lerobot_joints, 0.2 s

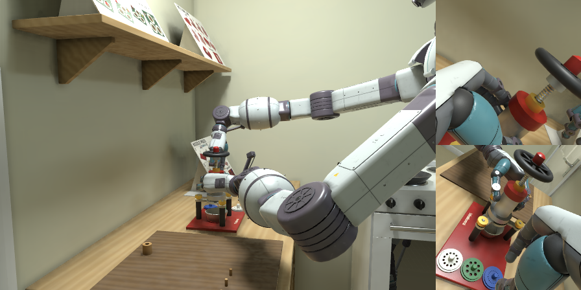R joints 91 38 -78 50 117 -80 -87, 836 -312 168, 0 0 -100, -5 100 0, 15, tips 22 33 153, 23 83 155, 9 54 93. L joints 61 28 -71 97 -12 -35 145, 772 -124 151, 35 -87 -34, -93 -37 -1, 42, tips 22 -27 153, 33 -89 155, 9 -90 154. Torso joints 525. Base. Camera 282 1089 457, 37 -92 -12, -93 -37 -1
{"right_j1.pos": 91.2, "right_j2.pos": 37.8, "right_j3.pos": -78.1, "right_j4.pos": 49.6, "right_j5.pos": 116.6, "right_j6.pos": -80.4, "right_j7.pos": -86.6, "right_grip.pos": 13, "right_thumb_x.pos": 21.7, "right_thumb_y.pos": 33.1, "right_thumb_z.pos": 152.9, "right_index_x.pos": 22.9, "right_index_y.pos": 83.5, "right_index_z.pos": 154.7, "right_middle_x.pos": 8.7, "right_middle_y.pos": 54.0, "right_middle_z.pos": 93.1, "left_j1.pos": 60.8, "left_j2.pos": 28.4, "left_j3.pos": -70.7, "left_j4.pos": 97.0, "left_j5.pos": -12.2, "left_j6.pos": -35.3, "left_j7.pos": 145.1, "left_grip.pos": 35, "left_thumb_x.pos": 21.8, "left_thumb_y.pos": -27.2, "left_thumb_z.pos": 153.0, "left_index_x.pos": 33.1, "left_index_y.pos": -89.5, "left_index_z.pos": 154.8, "left_middle_x.pos": 8.7, "left_middle_y.pos": -89.8, "left_middle_z.pos": 154.2, "t1.pos": 524.9, "forward.pos": 0.0, "left.pos": 0.0, "turn_left.pos": 0.0}

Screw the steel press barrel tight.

{"right_j1.pos": 91.2, "right_j2.pos": 37.8, "right_j3.pos": -78.1, "right_j4.pos": 49.4, "right_j5.pos": 116.7, "right_j6.pos": -80.5, "right_j7.pos": -86.8, "right_grip.pos": 13, "right_thumb_x.pos": 21.5, "right_thumb_y.pos": 33.1, "right_thumb_z.pos": 152.8, "right_index_x.pos": 22.8, "right_index_y.pos": 83.7, "right_index_z.pos": 154.7, "right_middle_x.pos": 8.7, "right_middle_y.pos": 54.0, "right_middle_z.pos": 93.1, "left_j1.pos": 66.6, "left_j2.pos": 30.7, "left_j3.pos": -76.2, "left_j4.pos": 93.7, "left_j5.pos": -5.9, "left_j6.pos": -23.4, "left_j7.pos": 143.5, "left_grip.pos": 23, "left_thumb_x.pos": 23.6, "left_thumb_y.pos": -56.8, "left_thumb_z.pos": 145.8, "left_index_x.pos": 31.6, "left_index_y.pos": -73.6, "left_index_z.pos": 151.3, "left_middle_x.pos": 8.2, "left_middle_y.pos": -75.2, "left_middle_z.pos": 150.1, "t1.pos": 524.8, "forward.pos": 0.0, "left.pos": 0.1, "turn_left.pos": 0.0}
